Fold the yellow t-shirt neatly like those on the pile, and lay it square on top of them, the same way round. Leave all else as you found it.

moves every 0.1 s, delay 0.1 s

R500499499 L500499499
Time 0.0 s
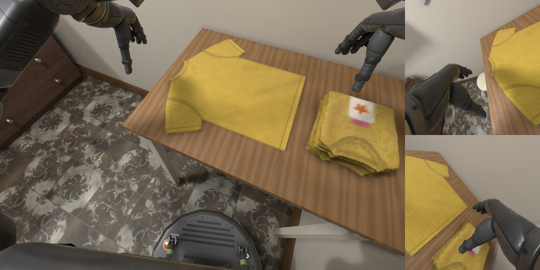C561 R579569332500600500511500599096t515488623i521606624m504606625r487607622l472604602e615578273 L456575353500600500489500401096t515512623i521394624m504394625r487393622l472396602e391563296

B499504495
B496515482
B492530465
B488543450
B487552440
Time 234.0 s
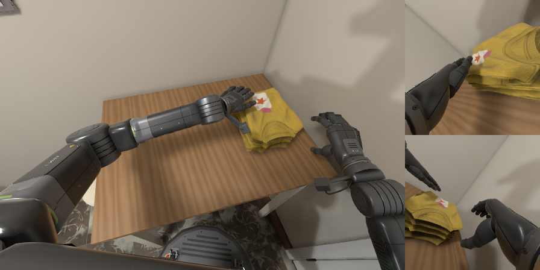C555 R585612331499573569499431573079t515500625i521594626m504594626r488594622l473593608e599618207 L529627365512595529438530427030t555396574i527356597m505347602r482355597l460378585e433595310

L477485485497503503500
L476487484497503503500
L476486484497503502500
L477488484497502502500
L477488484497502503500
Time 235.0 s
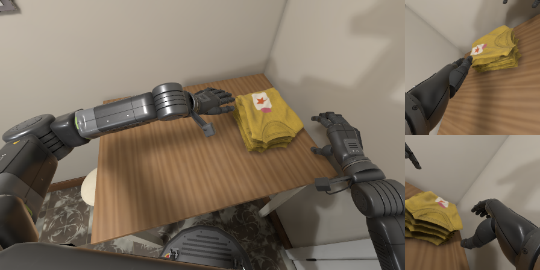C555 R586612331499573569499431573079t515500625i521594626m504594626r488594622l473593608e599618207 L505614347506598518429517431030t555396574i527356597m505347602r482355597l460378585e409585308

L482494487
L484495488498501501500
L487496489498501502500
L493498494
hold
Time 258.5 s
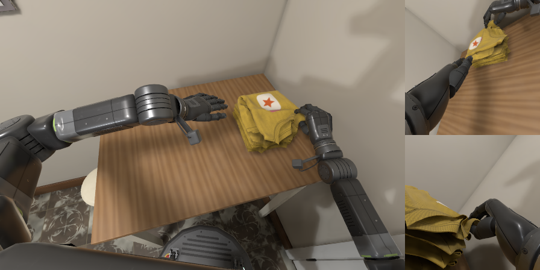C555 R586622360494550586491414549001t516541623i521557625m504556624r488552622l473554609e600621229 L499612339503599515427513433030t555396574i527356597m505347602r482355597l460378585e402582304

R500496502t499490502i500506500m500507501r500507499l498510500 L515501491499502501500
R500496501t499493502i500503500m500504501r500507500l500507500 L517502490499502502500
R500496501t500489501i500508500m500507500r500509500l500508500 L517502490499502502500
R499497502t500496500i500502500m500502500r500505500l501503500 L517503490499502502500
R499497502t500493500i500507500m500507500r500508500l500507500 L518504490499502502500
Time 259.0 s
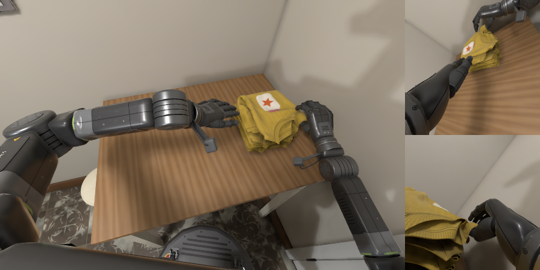C555 R586620361494550586491413549019t515530624i521564625m504564625r488564621l472566609e600620230 L508614334501599513424509436030t555396574i527356597m505347602r482355597l460378585e410583309

R499497501t500498500i500502500m500502500r500503500l500503500 L519505491499503501500
R500496501t500493500i500507500m500507500r500507500l500507500 L520505491499503501500
R500496501t500498500i500502500m500502500r500502500l500502500 L519505491499502502500
R499496501t500493500i500507500m500507500r500506500l500506500 L519505492499502502500
R499496501t500494500i500506500m500506500r500505500l500506500 L519506493499503502500
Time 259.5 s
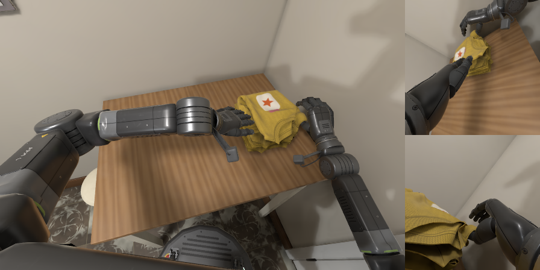C555 R586619362494550586491414549031t515524624i521570625m504570625r488571621l472573609e600620231 L518617329498599511421505439030t555396574i527356597m505347602r482355597l460378585e421586312

R499497501r500505500 L519507493499503502500
L520507494499503502500
L520507494498503502500
L518508495498503502500
L514509496499503502500
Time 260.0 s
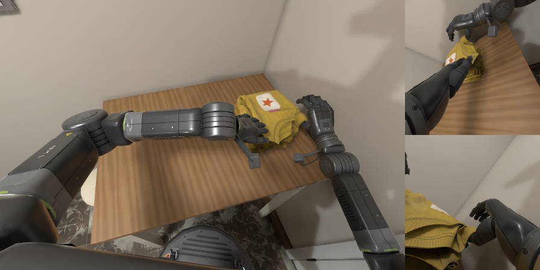C555 R586619362494550586491414549043t515518624i521576625m504576625r488576621l472578609e600620232 L529621326494599508418499443030t555396574i527356597m505347602r482355597l460378585e434587315

L511510498499502501500e511500501
L506512499499501501500
L503513499500501500500
L500514499
L499513499
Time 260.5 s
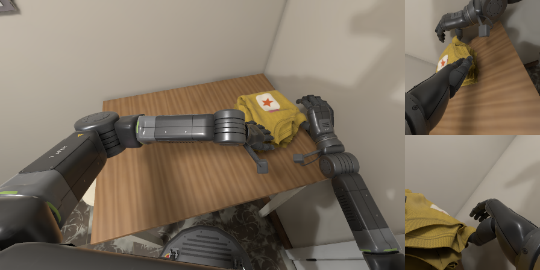C555 R586619362494550586491414549043t515518624i521576625m504576625r488576621l472578609e600620232 L534628325492599507416497446030t555396574i527356597m505347602r482355597l460378585e439589314

L498508499
L496502500
L495499500
L495499500
L494499499
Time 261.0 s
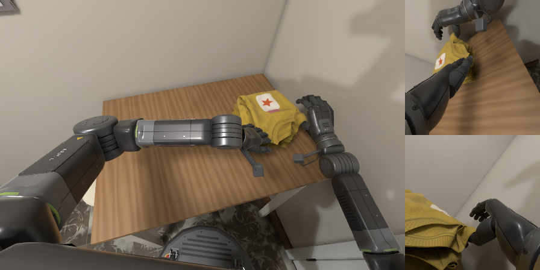C555 R586619362494550586491414549043t515518624i521576625m504576625r488576621l472578609e600620232 L533631325492599507416497446030t555396574i527356597m505346602r482355597l460378585e438591313

L493499499
L493499500
L493499500
L493499500
L493499500
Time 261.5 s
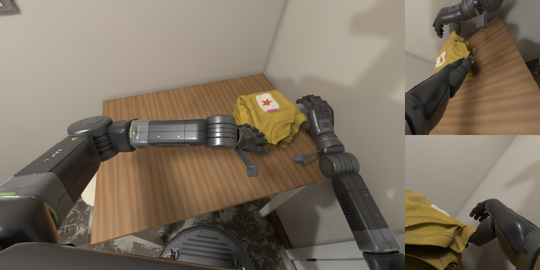C555 R586619362494550586491414549043t515518624i521576625m504576625r488576621l472578609e600620232 L530631325492599507416497446030t555396574i527356597m505346602r482355597l460378585e434591313

L493500500
L493500499
L494499499
L495499500
L495499500
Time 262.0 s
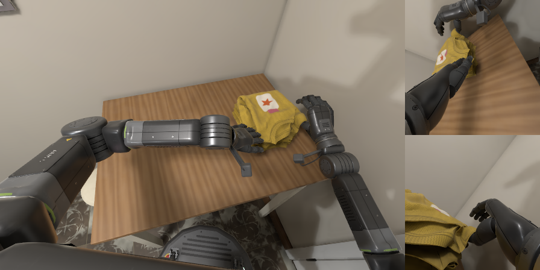C555 R586619362494550586491414549043t515518624i521576625m504576625r488576621l472578609e600620232 L527631325492599507416497446030t555396574i527356597m505346602r482355597l460378585e431591312

L495499500
hold
hold
hold
L499496500502500502500
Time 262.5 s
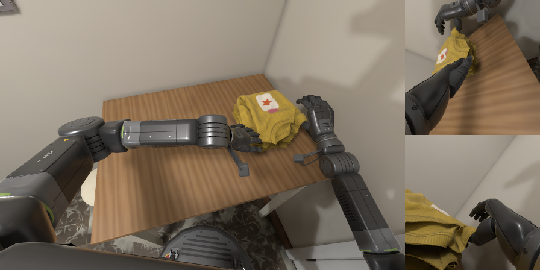C555 R586619362494550586491414549043t515518624i521576625m504576625r488576621l472578609e600620232 L525631325492599507416497446030t555396574i527356597m505346602r482355597l460378585e430591312

L499493500504500503500
L500491500505500503500
L500491501506500504500
L500492501508500505500
L501494501508501505500
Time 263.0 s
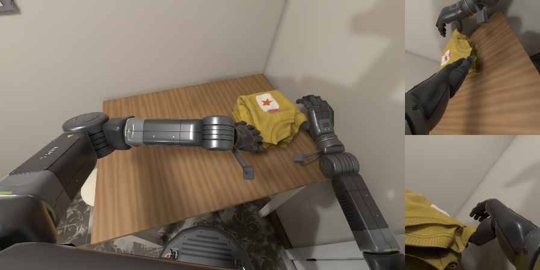C555 R586619362494550586491414549043t515518624i521576625m504576625r488576621l472578609e600620232 L525628326486598516416496446030t555396574i527356597m505346602r482355597l460378585e433589314

L503496503509501506500
L506497505509501506500
L508498506509501506500
L509499506509501506500
L508499504509501505500
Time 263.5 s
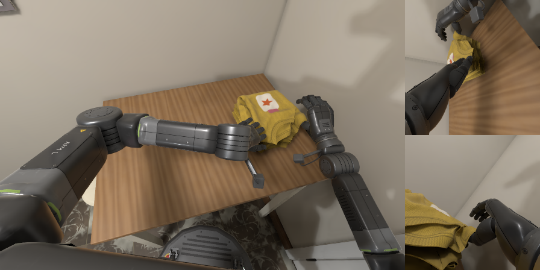C555 R586619362494550586491414549043t515518624i521576625m504576625r488576621l472578609e600620232 L528626329476592532416496447030t555396574i527356597m505346602r482355597l460378585e441586316

L505500504509501505500e514494503
L503504503508501504500
L502507502506501504500
L500509500505501503500
L500508499504500502500
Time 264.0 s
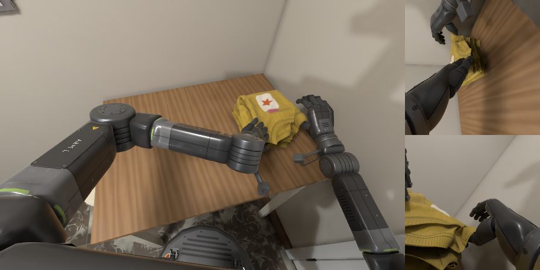C555 R586619362494550586491414549043t515518624i521576625m504576625r488576621l472578609e600620232 L531628331468584545415496447030t555396574i527356597m505346602r482355597l460378585e448585317

L500505500502500501500
L499501500
hold
hold
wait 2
Li499500500
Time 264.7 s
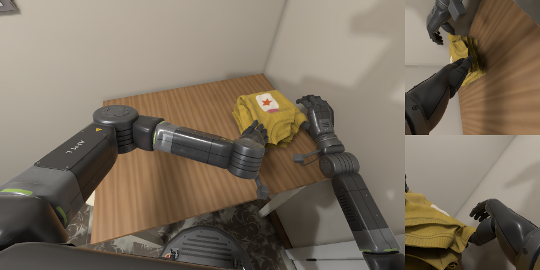C555 R586619362494550586491414549043t515518624i521576625m504576625r488576621l472578609e600620232 L531630331467582547415496448030t555396574i527356597m505346602r482355597l460378585e449586316

L498499500
hold
hold
Li501500500
hold
hold
L499500499
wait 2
L499500500i500501500
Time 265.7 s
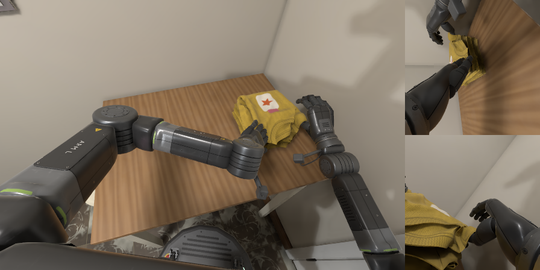C555 R586619362494550586491414549043t515518624i521576625m504576625r488576621l472578609e600620232 L530630331467582547415496447030t555396574i527356596m505346602r482355597l460378585e449586316

hold
L499500500
hold
L499500499i500501501
L498500499
L497500499
L496500499i501501502
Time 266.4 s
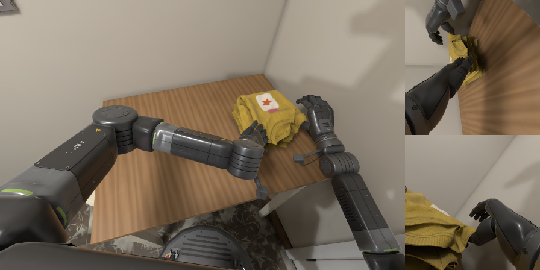C555 R586619362494550586491414549043t515518624i521576625m504576625r488576621l472578609e600620232 L530631331468582547415496447030t555396574i526356596m505346602r482355597l460378585e449586316

L495500499
L494500500
L494500500i501502503
L494500499
L494500499
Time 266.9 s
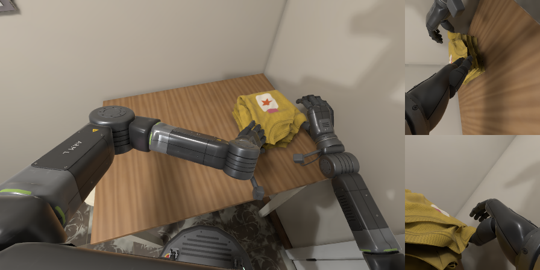C555 R586619362494550586491413549043t515518624i521576625m504576625r488576621l472578609e600620232 L528631331468582547415497448030t555396574i527355595m505346602r482355597l460378585e446586316

L494500499i501503504
L494500499i501503503
L494500500i501504504
L493500500
L493501500i501503503
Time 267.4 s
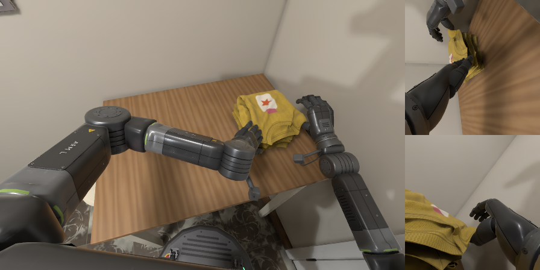C555 R586619362494550586491413549043t515518624i521576625m504576625r488576621l472578609e600620232 L526631331468582547415497448030t555396574i526357597m505346602r482355597l460378585e444586316

L494501500i501503503
L494501500i502503502
Li502503501
L497501500
Li503500497
